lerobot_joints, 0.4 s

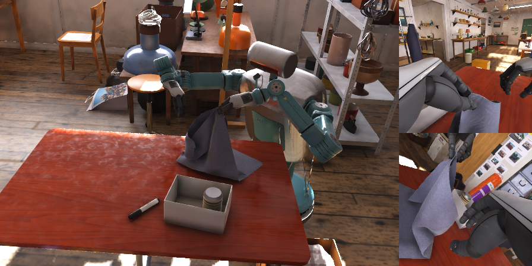R joints 114 32 -49 74 103 -82 -27, 674 -118 947, 9 27 -96, 30 91 28, 36, tips 15 21 124, 21 71 125, 4 73 125. L joints 118 40 -53 119 63 -75 92, 608 53 1012, 25 -69 -69, -96 -8 -26, 0, tips 14 -36 126, 20 -51 126, 5 -51 125. Torso joints 33. Camera 1559 921 1684, -59 -61 -52, -74 67 5
{"right_j1.pos": 114.4, "right_j2.pos": 31.6, "right_j3.pos": -48.6, "right_j4.pos": 73.6, "right_j5.pos": 102.9, "right_j6.pos": -81.6, "right_j7.pos": -27.1, "right_grip.pos": 38, "right_thumb_x.pos": 15.2, "right_thumb_y.pos": 20.9, "right_thumb_z.pos": 124.0, "right_index_x.pos": 21.1, "right_index_y.pos": 70.8, "right_index_z.pos": 125.5, "right_middle_x.pos": 4.0, "right_middle_y.pos": 73.1, "right_middle_z.pos": 125.0, "left_j1.pos": 117.9, "left_j2.pos": 39.9, "left_j3.pos": -52.8, "left_j4.pos": 119.0, "left_j5.pos": 62.6, "left_j6.pos": -75.1, "left_j7.pos": 92.4, "left_grip.pos": 0, "left_thumb_x.pos": 13.8, "left_thumb_y.pos": -36.1, "left_thumb_z.pos": 126.2, "left_index_x.pos": 19.7, "left_index_y.pos": -50.7, "left_index_z.pos": 125.6, "left_middle_x.pos": 4.5, "left_middle_y.pos": -51.1, "left_middle_z.pos": 125.3, "t1.pos": 32.6}

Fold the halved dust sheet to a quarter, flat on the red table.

{"right_j1.pos": 121.2, "right_j2.pos": 15.1, "right_j3.pos": -51.4, "right_j4.pos": 53.3, "right_j5.pos": 102.7, "right_j6.pos": -89.0, "right_j7.pos": -39.5, "right_grip.pos": 37, "right_thumb_x.pos": 15.3, "right_thumb_y.pos": 21.5, "right_thumb_z.pos": 125.0, "right_index_x.pos": 21.1, "right_index_y.pos": 72.7, "right_index_z.pos": 125.5, "right_middle_x.pos": 4.0, "right_middle_y.pos": 71.4, "right_middle_z.pos": 125.0, "left_j1.pos": 117.8, "left_j2.pos": 39.9, "left_j3.pos": -52.8, "left_j4.pos": 119.0, "left_j5.pos": 62.6, "left_j6.pos": -75.1, "left_j7.pos": 92.4, "left_grip.pos": 0, "left_thumb_x.pos": 17.0, "left_thumb_y.pos": -58.0, "left_thumb_z.pos": 119.0, "left_index_x.pos": 20.0, "left_index_y.pos": -39.8, "left_index_z.pos": 121.5, "left_middle_x.pos": 4.7, "left_middle_y.pos": -46.5, "left_middle_z.pos": 123.2, "t1.pos": 32.6}
